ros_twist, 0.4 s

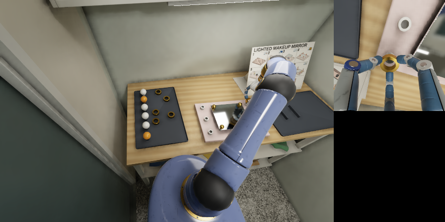R 494 -435 69, 0 0 -100, 21 98 0, 35, tips 0 -25 146, 23 13 146, -21 13 146. Base. Camera 13 140 706, 59 -9 -80, -15 -99 0

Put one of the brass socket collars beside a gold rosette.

twist: {linear: {x: 0.001, y: 0.003, z: -0.040}, angular: {x: 0.00, y: 0.00, z: 0.00}}
gripper: {position: 0.020}
thumb: {thumb_x: 0.000, thumb_y: 0.001, thumb_z: 0.002}
index: {index_x: -0.001, index_y: 0.004, index_z: 0.000}
middle: {middle_x: 0.000, middle_y: 0.000, middle_z: 0.000}
cmd_vel: {linear: {x: 0.000, y: 0.000}, angular: {z: 0.000}}
